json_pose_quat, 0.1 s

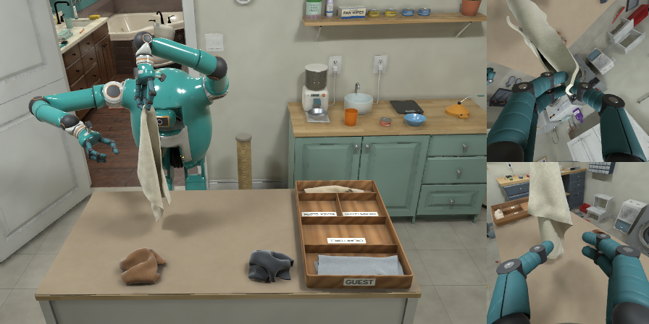R 510 -154 1097, 57 76 -33, 80 -60 0, 41, tips 0 -29 146, 12 28 147, -12 28 147. L 567 29 1307, 57 3 -82, 60 67 44, 0, tips 0 9 144, 12 -8 144, -12 -8 145. Base. Camera 2011 377 1878, -87 -1 -48, 0 100 -3
{"right": {"position": [0.510, -0.154, 1.097], "rotation": [0.258, -0.727, -0.366, -0.520], "gripper": 0.041, "thumb": [0.000, -0.029, 0.146], "index": [0.012, 0.028, 0.147], "middle": [-0.012, 0.028, 0.147]}, "left": {"position": [0.567, 0.029, 1.307], "rotation": [0.265, 0.384, 0.874, 0.134], "gripper": 0.000, "thumb": [0.000, 0.009, 0.144], "index": [0.012, -0.008, 0.144], "middle": [-0.012, -0.008, 0.145]}, "base": [0.000, 0.000, 0.000]}

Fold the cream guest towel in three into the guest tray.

{"right": {"position": [0.505, -0.147, 1.100], "rotation": [0.244, -0.737, -0.346, -0.527]}, "left": {"position": [0.565, 0.029, 1.307], "rotation": [0.270, 0.329, 0.897, 0.116], "thumb": [0.000, -0.010, 0.133], "index": [0.012, 0.006, 0.139], "middle": [-0.012, 0.006, 0.138]}}
